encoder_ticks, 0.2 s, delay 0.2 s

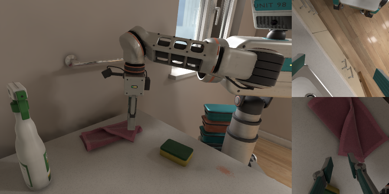R joints 100 -7 82 112 41 114 -60, 352 -615 998, -4 -4 -100, -99 -12 4, 36. L joints 119 -3 -95 76 -99 110 -138, 488 -84 1084, 0 0 -100, 0 100 0, 144. Torso joints 261. Camera 882 -576 1309, -93 1 -38, -1 100 5
3184,1972,2979,3319,2518,3347,1361,36,3402,2014,967,2911,920,3300,482,144,261

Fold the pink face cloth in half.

3126,1970,3039,3324,2589,3326,1321,36,3402,2015,967,2911,920,3300,482,144,260
